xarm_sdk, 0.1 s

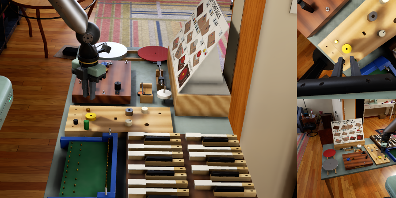R 424 65 884, 0 0 -100, 82 -57 0, 18. Base. Camera 542 -1275 1673, 5 86 -51, 100 -4 5
arm.set_servo_cartesian([424.2, 65.4, 883.9, -179.8, 0.0, 55.1])
arm.set_gripper_position(137)
base.move(0.0, 0.0, 0.0)

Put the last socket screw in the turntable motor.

arm.set_servo_cartesian([416.7, 14.8, 877.3, -179.8, 0.2, 60.6])
base.move(0.0, 0.1, 0.0)
